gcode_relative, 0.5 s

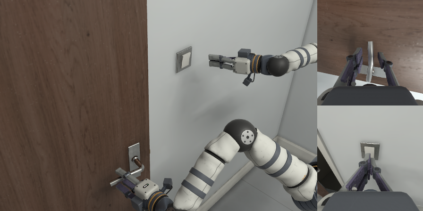R 526 73 1225, 96 21 -18, 21 -98 0, 0. L 469 570 1020, 98 -3 -19, 19 5 98, 42. Camera -100 990 1786, 58 -58 -57, -71 -70 0

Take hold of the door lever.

T1 G91 G1 X0.0 Y0.0 Z0.0 A0.0 B0.0 C0.0 S0.1
T2 G91 G1 X7.2 Y-0.3 Z-0.9 A0.0 B0.0 C0.0 S2.0
